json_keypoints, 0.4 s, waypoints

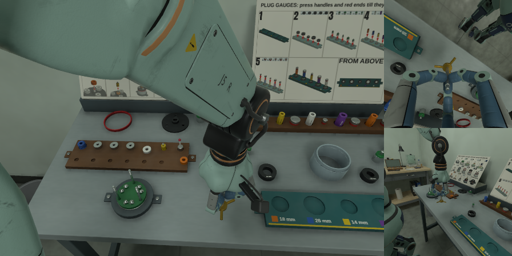R 283 -164 996, 0 0 -100, -6 100 0, 3, tips 0 -11 132, 8 4 132, -7 4 132. Base. Camera 27 -127 1467, 69 6 -72, 6 -100 -2
{"arm": {"points": [282.2, -164.2, 1115.5, 283.3, -175.6, 995.5, 282.0, -153.1, 995.5], "thumb": [0.0, -10.6, 132.1], "index": [7.7, 4.4, 132.5], "middle": [-7.3, 4.0, 132.1]}, "base": [0.0, 0.0, 0.000]}

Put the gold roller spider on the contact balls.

{"arm": {"points": [296.2, -101.3, 1167.3, 296.9, -111.3, 1047.3, 295.2, -91.3, 1047.4], "thumb": [0.0, -2.5, 126.3], "index": [-5.2, -3.4, 122.1], "middle": [5.8, -3.6, 121.7]}}
